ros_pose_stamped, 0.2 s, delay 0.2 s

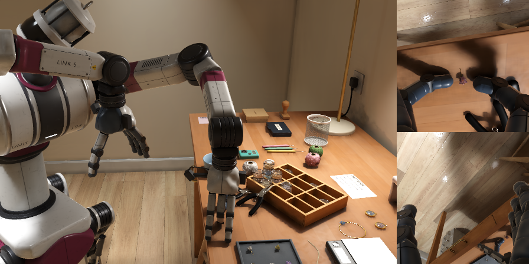R 534 45 139, 0 0 -100, 0 100 0, 126, tips 0 -75 145, 23 74 147, 0 74 147, -23 74 147. L 759 187 0, 0 0 -100, -53 85 0, 24, tips 0 22 129, 23 -101 131, 0 -20 130, -23 -101 131. Camera 1234 -459 576, -60 70 -39, 76 66 0
right_pose: {position: {x: 0.5338, y: 0.0451, z: 0.1388}, orientation: {x: 0.000, y: -1.000, z: -0.001, w: 0.000}}
right_gripper: {position: 0.1261}
right_thumb: {thumb_x: 0.0000, thumb_y: -0.0753, thumb_z: 0.1451}
right_index: {index_x: 0.0230, index_y: 0.0737, index_z: 0.1467}
right_middle: {middle_x: 0.0000, middle_y: 0.0737, middle_z: 0.1467}
right_ring: {ring_x: -0.0230, ring_y: 0.0737, ring_z: 0.1467}
left_pose: {position: {x: 0.7594, y: 0.1869, z: 0.0000}, orientation: {x: -0.274, y: 0.962, z: -0.002, w: 0.001}}
left_gripper: {position: 0.0236}
left_thumb: {thumb_x: 0.0000, thumb_y: 0.0217, thumb_z: 0.1285}
left_index: {index_x: 0.0230, index_y: -0.1008, index_z: 0.1308}
left_middle: {middle_x: 0.0000, middle_y: -0.0196, middle_z: 0.1302}
left_ring: {ring_x: -0.0230, ring_y: -0.1008, ring_z: 0.1308}

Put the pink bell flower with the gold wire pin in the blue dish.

right_pose: {position: {x: 0.5339, y: 0.0451, z: 0.1386}, orientation: {x: 0.000, y: -1.000, z: -0.001, w: 0.000}}
right_index: {index_x: 0.0230, index_y: 0.0736, index_z: 0.1468}
left_pose: {position: {x: 0.7594, y: 0.1869, z: -0.0011}, orientation: {x: -0.274, y: 0.962, z: -0.002, w: 0.000}}
left_gripper: {position: 0.0129}
left_thumb: {thumb_x: 0.0000, thumb_y: 0.0167, thumb_z: 0.1285}
left_index: {index_x: 0.0230, index_y: -0.1028, index_z: 0.1288}
left_middle: {middle_x: 0.0000, middle_y: -0.0132, middle_z: 0.1302}
left_ring: {ring_x: -0.0230, ring_y: -0.1034, ring_z: 0.1283}
